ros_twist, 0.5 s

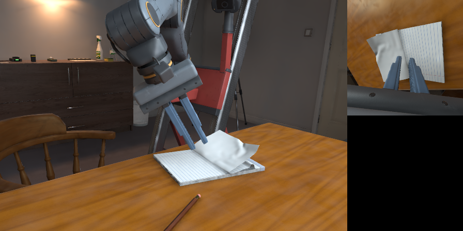R 525 586 62, -50 14 -85, 68 -54 -49, 18. Camera 950 1007 264, -63 -74 -24, -77 64 3

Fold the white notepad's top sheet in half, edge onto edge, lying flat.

twist: {linear: {x: -0.046, y: 0.013, z: -0.012}, angular: {x: -0.64, y: -0.48, z: -1.34}}
gripper: {position: 0.018}
